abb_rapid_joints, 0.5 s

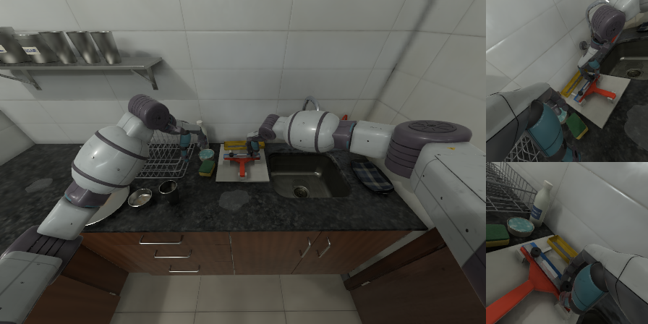R joints 102 29 -101 77 63 -43 40, 886 -58 74, 0 0 -100, 93 37 0, 19, tips 22 39 152, 33 79 154, 9 78 153. L joints 60 38 -27 110 49 -88 14, 727 206 214, 0 0 -100, -91 41 0, 86, tips 21 -5 153, 30 -111 155, 6 -112 154. Torso joints 508. Base. Head 0 42. Camera 180 0 645, 74 0 -67, 0 -100 0
T_ROB_R: MoveAbsJ [101.7,29.3,-100.8,76.8,63.3,-43.1,39.6], vmax, fine, tool0;
T_ROB_R: g_MoveTo 19.0;
T_ROB_R: Set_thumb [21.5,39.1,152.3];
T_ROB_R: Set_index [33.4,79.2,154.0];
T_ROB_R: Set_middle [9.3,77.9,153.4];
T_ROB_L: MoveAbsJ [59.9,38.4,-26.7,110.1,48.9,-88.1,13.8], vmax, fine, tool0;
T_ROB_L: g_MoveTo 86.0;
T_ROB_L: Set_thumb [20.9,-4.9,153.1];
T_ROB_L: Set_index [30.1,-111.0,154.8];
T_ROB_L: Set_middle [5.8,-111.5,154.5];
Set_torso [508.4];
Set_base [0.0,0.0,0.0];
Set_head [-0.1,42.1];

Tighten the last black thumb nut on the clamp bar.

T_ROB_R: MoveAbsJ [100.9,24.7,-99.7,77.8,48.0,-63.7,78.6], vmax, fine, tool0;
T_ROB_R: g_MoveTo 3.3;
T_ROB_R: Set_thumb [22.7,48.7,150.2];
T_ROB_R: Set_index [32.4,73.2,153.0];
T_ROB_R: Set_middle [8.2,74.5,152.4];
T_ROB_L: g_MoveTo 86.4;
T_ROB_L: Set_thumb [21.0,-4.5,153.1];
T_ROB_L: Set_index [30.0,-111.3,154.8];
T_ROB_L: Set_middle [5.9,-111.8,154.5];
